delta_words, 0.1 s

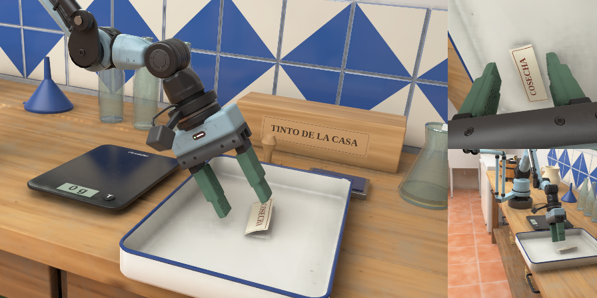R 47 282 580, 52 84 -16, -79 55 28, 56. Camera 1153, 3 34 94, 100 -8 0

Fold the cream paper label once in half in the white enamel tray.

R right 3 up 15 near 5 tipaway 4 ccw 1 tipleft 7 open 11
